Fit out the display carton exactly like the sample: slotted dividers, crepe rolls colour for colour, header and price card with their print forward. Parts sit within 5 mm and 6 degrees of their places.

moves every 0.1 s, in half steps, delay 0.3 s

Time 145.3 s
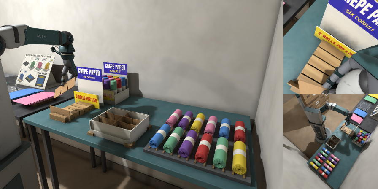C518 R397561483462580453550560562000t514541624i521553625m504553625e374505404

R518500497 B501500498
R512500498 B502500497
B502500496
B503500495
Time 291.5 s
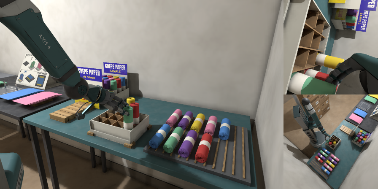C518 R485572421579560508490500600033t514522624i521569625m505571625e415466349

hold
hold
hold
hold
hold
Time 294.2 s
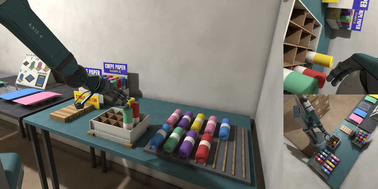C518 R485562421579560508490500600045t515517624i521576626m504577626e409464342

R530500485514522520500
R532500484516524521500
R532500484516524521500
R533498482517524519500
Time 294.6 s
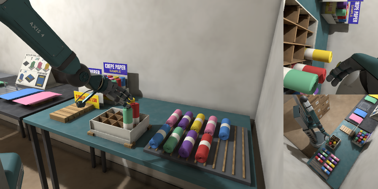C518 R489562419575566505500494600045t515517624i521576626m504577626e409464342

R533498482517526519500
R534498481517526519500
R534500481517526519500
R534498481517526519500
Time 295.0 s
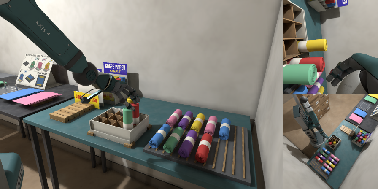C518 R495563416565576501519483597045t515517624i521576626m504577626e411464343

R536498482518526517500
R535498483518524517500
R533500482518524517500i500501500
R533502482518526517500
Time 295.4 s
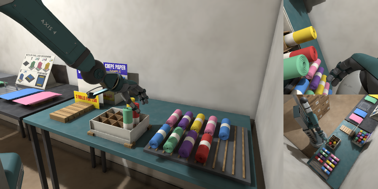C518 R501563412553585500539476589045t515517624i521576626m504577626e414465343

R534502481519526516500
R534502481519526516500
R534502481519526516500
R533506480519526516500
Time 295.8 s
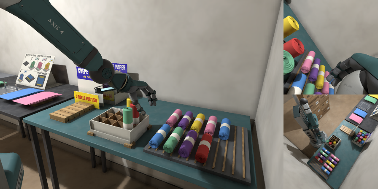C518 R508563409542591503558471576045t515517624i521577626m504577626e417465344

R534506478519526516500
R534506478519526516500
R536508477519526516500
R536508477520526514500
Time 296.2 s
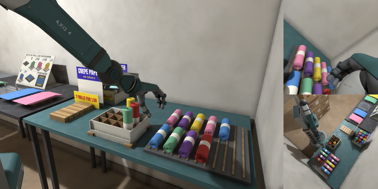C518 R515564405532594510574469559046t515517624i521577626m504577626e421466344

R536510477520526514500
R536510477520526514500
R538510478520526514500
R538510478519526511500
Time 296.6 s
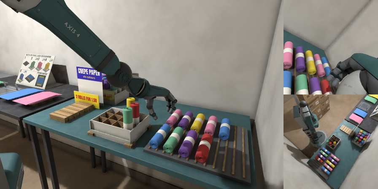C518 R521566401523596518587471539046t515517624i521577626m504577626e425468345

R537510475519526511500
R537512473521526512500
R537514473521526512500
R537516475521526512500
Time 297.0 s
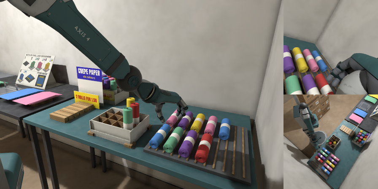C518 R529568397518594528595476518046t515517624i521577626m504577626e430470345

R539518476521526512500
R538518474521526512500
R537518473521526512500
R538516474521526512500
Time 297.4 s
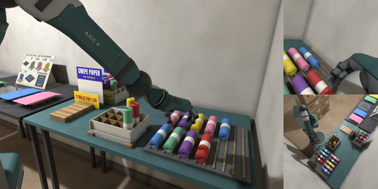C518 R537571393516591539599484496046t515517624i521577626m504577626e436472346

R538518474522526510500
R538520474520528509500
R538522474520526509500
R537536475520526509500
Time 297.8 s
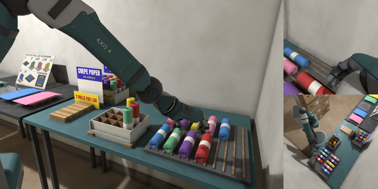C518 R545574389517586549597495475046t515517624i521577626m504577626e442476345

R534548478518524508500
R521552487511514504500
R507546492
R500526496
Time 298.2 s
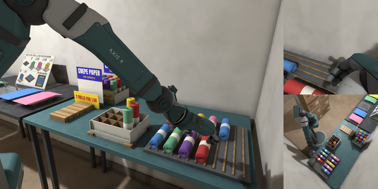C518 R552580384521579558590507457046t515517624i521577626m504577626e449480345

R499508497500500500500
hold
hold
R500502500
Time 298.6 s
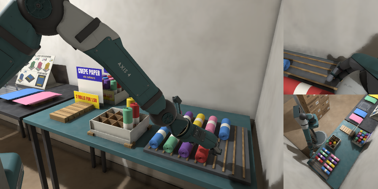C518 R554588383522577559588509454046t515517624i521577626m504577626e455485346

R500506500
R500510500
R500510500
R500512500
R500512500
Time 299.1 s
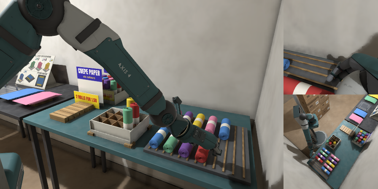C518 R554589383522577559588510454046t515517624i521577626m504577626e455485346

R500512500
R500512500
R500512500
R502512501
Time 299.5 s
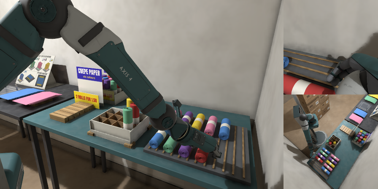C518 R554591383522577559588510454046t515517624i521577626m504577626e456487347

R500512500
R500510500
R500510500
R500510500
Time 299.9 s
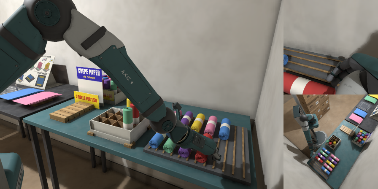C518 R555594383522577559588510454046t515517624i521577626m504577626e458488347

R501512498
R501512498
hold
R500502500
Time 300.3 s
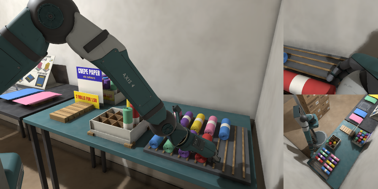C518 R554596383522577559588510454046t515517624i521577626m504577626e459489347

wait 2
Rt500505500i500495500m500495500
hold
Rt500505500i500495500m500495500
Rt500504500i500494500m500495500
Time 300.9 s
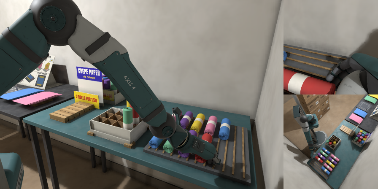C518 R555597383522577559588510454046t515517624i521577626m504577626e460490347

Rt500502500i500498500m500499500
Rt501509498i500495499m500497499
Rt501516496i500491497m500495498
Rt501518495i500490497
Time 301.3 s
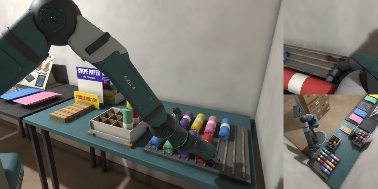C518 R555597383522577559588510454036t515521625i521571626m504571626e460490347

Rt501519496i500488497m500492498
Rt501518496
hold
hold
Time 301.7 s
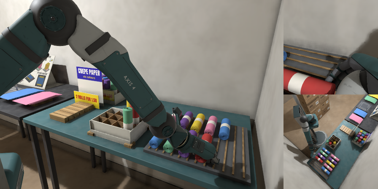C518 R555597383522577559588510454033t515523624i521570625m504571625e460490347

R500494500
R500486500
R498478499
R497474501
R499472502
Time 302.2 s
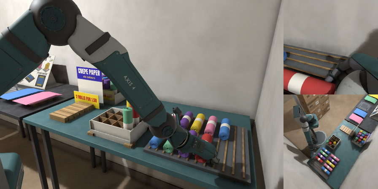C518 R555597383522577559588510454033t515522624i521570625m504571626e460490347

R499470502
R499470502
R499472502
R499484502
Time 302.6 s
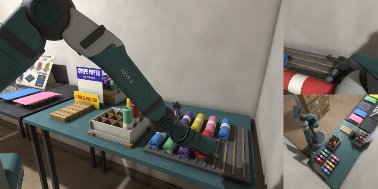C518 R554592383522577559588510454033t515522624i521570625m504571626e457487347

R500494500
hold
hold
R495490504498498499500
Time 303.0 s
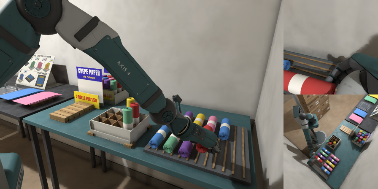C518 R554587383522577559588510454033t515522624i521570625m504571626e454485346

R491480511497494498500
R484466519492488498500
R480456523489484496500
R471442530487480495500
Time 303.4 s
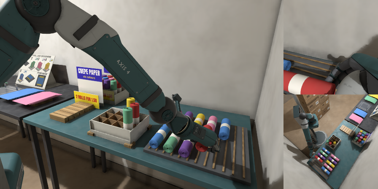C518 R554585384522578559589509455033t515522624i521570625m504571626e454484346

R464434534485476494500
R462424538482474492500
R461420542480472491500
R461424542481470489500
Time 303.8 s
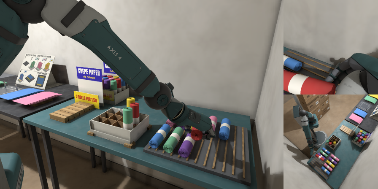C518 R549576388518582554594502466033t515522624i521570625m504571626e448479346

R459428543481470489500
R460436541480472491500
R462442541480472491500
R465452540481472489500
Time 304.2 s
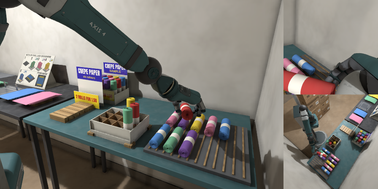C518 R541560396514588545599492486033t515522624i521570625m504571626e436472345

R465458540481472489500
R466460538482472487500
R464462537482472487500
R465464535482472487500
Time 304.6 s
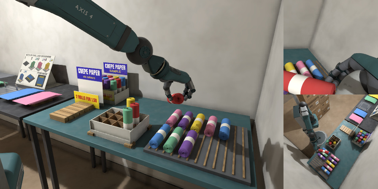C518 R533549403513593535598483509033t515522624i521570625m504571626e428469344

R466468534482472487500
R466472534480472486500
R466474534480472486500
R468474532483472485500
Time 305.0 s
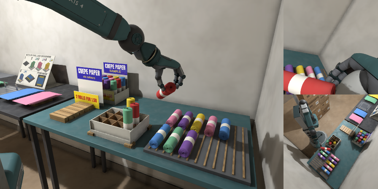C518 R526541410515596525592477531033t515522624i521570625m504571626e422467344

R469476533483472485500
R469478530481472484500
R469482530481472484500
R467484529483472485500
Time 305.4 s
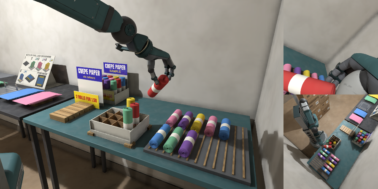C518 R520536416522596515581473552033t515522624i521570625m504571626e418465343

R467484529484472484500
R467486529484472484500
R466488531484472484500
R466488531484472484500
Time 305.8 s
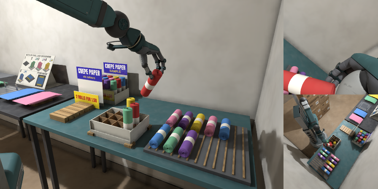C518 R514532421531595507565473571033t515522624i521570625m504571626e415465343

R466488531484472484500
R464488530485472482500
R462490533485472482500
R462492533485472482500
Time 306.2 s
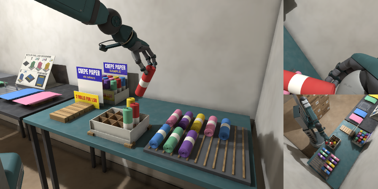C518 R508529427541591503546476585033t515522624i521570625m504571626e412464342

R462492533485472482500
R458492536487472483500
R455494538487472483500
R451496541488472481500
